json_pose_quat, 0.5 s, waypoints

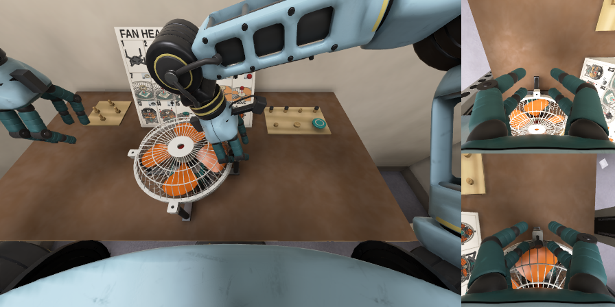R 332 -15 137, -1 -38 -93, -100 3 0, 30, tips 19 -23 131, 19 23 131, -19 23 131, -19 -23 131. L 344 351 196, 0 0 -100, 100 -3 0, 36, tips 19 26 131, 19 -26 131, -19 -26 131, -19 26 131. Base. Head 0 57. Camera 122 3 444, 54 0 -84, 0 -100 0
{"right": {"position": [0.332, -0.015, 0.137], "rotation": [0.138, 0.683, -0.705, 0.133], "gripper": 0.030, "thumb": [0.019, -0.023, 0.131], "index": [0.019, 0.023, 0.131], "middle": [-0.019, 0.023, 0.131], "ring": [-0.019, -0.023, 0.131]}, "left": {"position": [0.344, 0.351, 0.196], "rotation": [0.001, -0.716, -0.698, 0.000], "gripper": 0.036, "thumb": [0.019, 0.026, 0.131], "index": [0.019, -0.026, 0.131], "middle": [-0.019, -0.026, 0.131], "ring": [-0.019, 0.026, 0.131]}, "base": [0.000, 0.000, 0.000], "head": [0.001, 1.000]}

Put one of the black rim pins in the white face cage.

{"right": {"position": [0.332, -0.015, 0.134], "rotation": [0.136, 0.683, -0.705, 0.133], "gripper": 0.022, "thumb": [0.019, -0.019, 0.131], "index": [0.019, 0.019, 0.131], "middle": [-0.019, 0.019, 0.131], "ring": [-0.019, -0.019, 0.131]}, "left": {"position": [0.344, 0.350, 0.196]}}
